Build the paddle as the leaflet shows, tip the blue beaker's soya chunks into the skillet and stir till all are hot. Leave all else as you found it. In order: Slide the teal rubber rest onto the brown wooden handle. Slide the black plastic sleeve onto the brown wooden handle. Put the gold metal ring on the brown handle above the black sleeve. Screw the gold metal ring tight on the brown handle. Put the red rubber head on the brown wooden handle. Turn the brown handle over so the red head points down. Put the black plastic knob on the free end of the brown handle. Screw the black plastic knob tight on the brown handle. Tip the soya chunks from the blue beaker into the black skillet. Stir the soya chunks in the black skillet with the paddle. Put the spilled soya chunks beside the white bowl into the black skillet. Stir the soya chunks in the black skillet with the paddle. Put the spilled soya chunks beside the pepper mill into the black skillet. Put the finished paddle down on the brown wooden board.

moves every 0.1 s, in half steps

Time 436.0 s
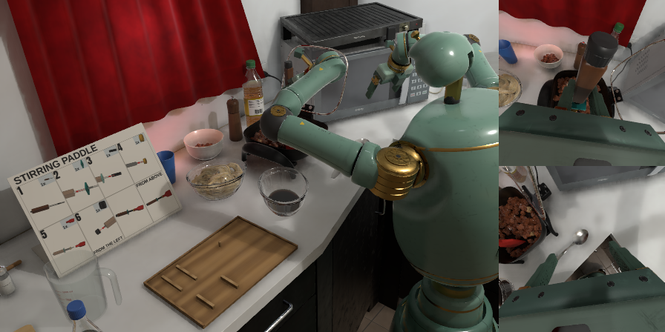C530 R597664636479587545591500541098e669635648 L518652630447553566578499563026e506637537

L472500500500532502500
L476500510500536502500
L476500516500538502500
L472500520500536502500
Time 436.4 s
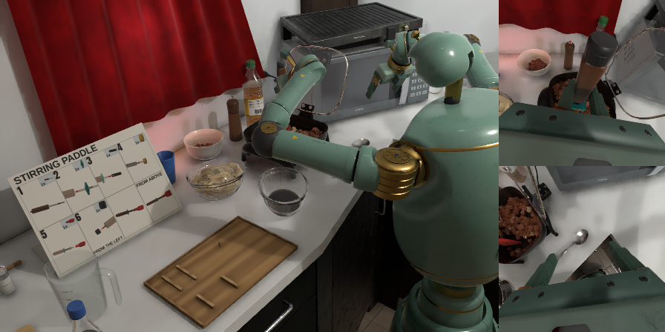C530 R597664636479587545591500541098e669635648 L513652632467554577592500540026e500644529

L468498525502534502500
L466498527502524502500
L468498527502514502500
L470498529502502502500
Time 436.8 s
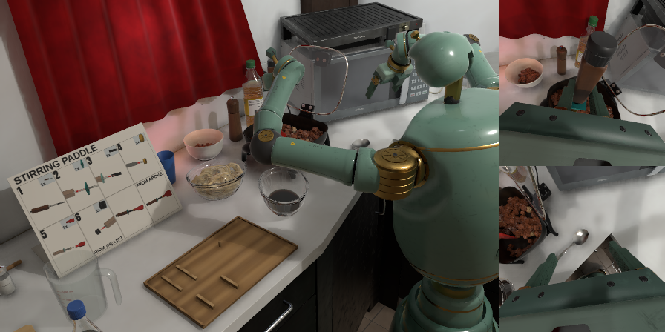C530 R597664636479587546591500541098e669635648 L507652637478554582597500526026e499648527

L471498531502492502500
L471498531502482500500
L470498529502474500500e519484534
L480498518502480502500
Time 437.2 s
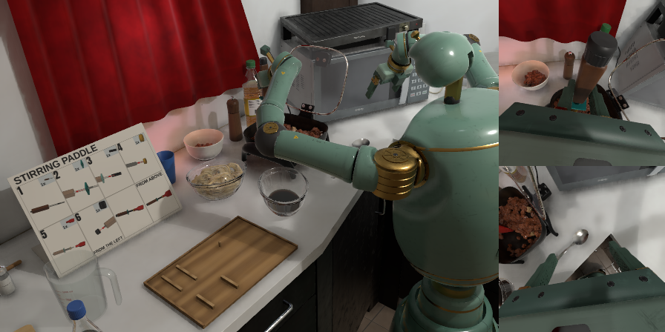C530 R597664636479587546591500541098e669635648 L500652645468554578592500539026e502646534

hold
hold
hold
hold
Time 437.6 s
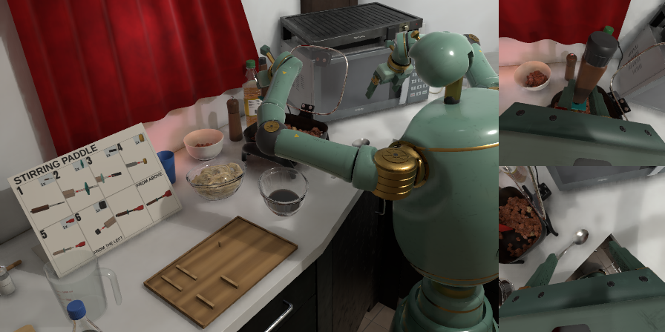C530 R597664636479587546591500541098e669635648 L499652645466553578592500540026e503646535

hold
L502498502
hold
L500498502
